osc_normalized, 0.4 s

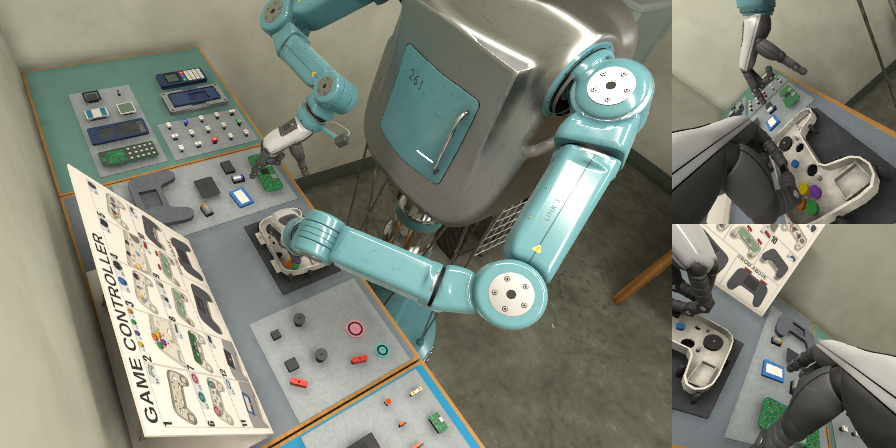R 329 -161 68, 0 1 -100, 95 -31 0, 72, tips 15 -12 123, 15 105 124, 6 44 74. L 400 11 40, -1 -8 -100, -1 100 -8, 1, tips 18 -34 106, 18 -57 108, 7 -43 71. Base. Camera 687 462 756, -44 -49 -76, -84 52 15

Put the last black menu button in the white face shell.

[0.000, 0.000, 0.000, 0.000, 0.000, 0.000, -0.50, 0.000, 0.000, 0.000, 0.000, 0.000, 0.000, 0.000, 0.000, 0.000, 0.051, -0.202, -0.073, -0.030, -0.006, -0.028, 1.00, 0.000, 0.000, 0.000, 0.000, 0.000, 0.000, 0.000, 0.000, 0.000, 0.000, 0.000, 0.000]
